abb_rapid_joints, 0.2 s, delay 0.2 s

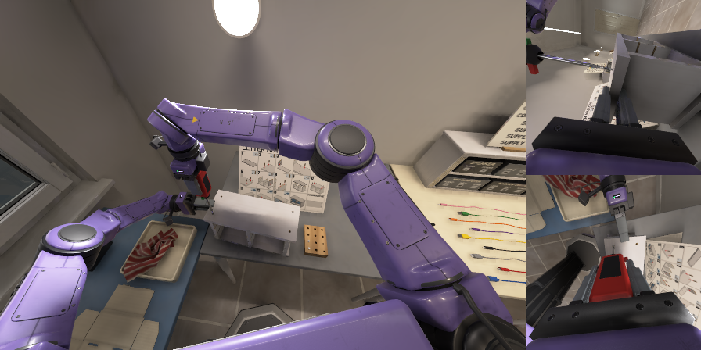R joints 110 -6 81 65 78 108 -37, 487 114 348, 0 0 -100, 95 -31 0, 46. L joints 76 28 50 48 61 -109 -7, 531 119 164, -24 -97 0, 0 0 -100, 16. Torso joints 843. Base. Head -10 48. Camera 127 -14 758, 66 -12 -74, -17 -98 0
T_ROB_R: MoveAbsJ [109.8,-5.7,81.2,64.9,77.8,107.8,-37.5], vmax, fine, tool0;
T_ROB_R: g_MoveTo 46.1;
T_ROB_L: MoveAbsJ [76.3,27.8,50.1,48.0,60.9,-108.5,-7.0], vmax, fine, tool0;
T_ROB_L: g_MoveTo 15.6;
Set_torso [843.4];
Set_base [0.0,0.0,0.0];
Set_head [-10.1,48.1];

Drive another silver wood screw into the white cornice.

T_ROB_R: MoveAbsJ [109.5,-5.8,81.1,64.6,77.7,107.7,-37.6], vmax, fine, tool0;
T_ROB_R: g_MoveTo 36.0;
T_ROB_L: MoveAbsJ [76.0,27.6,50.2,47.5,61.0,-108.9,-6.8], vmax, fine, tool0;
T_ROB_L: g_MoveTo 0.0;
